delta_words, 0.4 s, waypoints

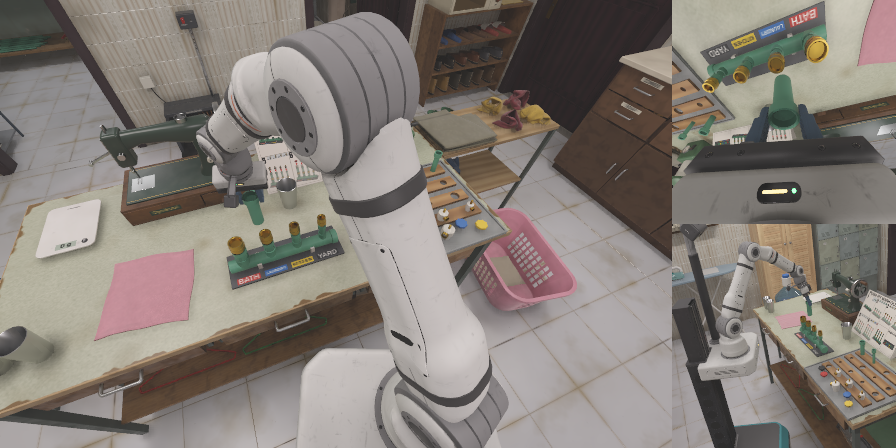R -215 537 508, -3 97 25, -99 0 -15, 40. Camera 805, 0 78 62, 100 0 0

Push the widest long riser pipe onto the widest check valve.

R left 61 down 15 near 42 tipaway 0 close 9
